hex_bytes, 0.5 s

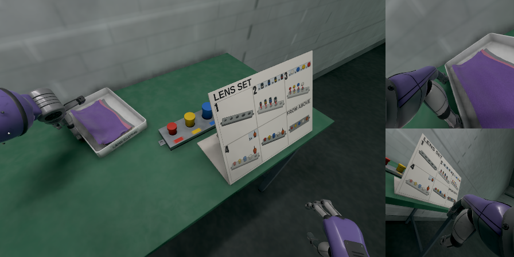R 297 481 100, 10 87 48, 18 -50 85, 52, tips 15 14 124, 24 80 126, 6 81 125, -10 40 66. L -461 509 423, 0 100 0, 76 0 -65, 96, tips 15 12 123, 24 -105 124, 7 -107 125, -10 -40 66. Base. Head 12 50. Camera 540, 0 77 64, 100 0 0

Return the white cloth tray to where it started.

8008008008008008007558008008008008008008008008008008008008577E280C8027FE831000800800800800800800800800800800800800800800800800800
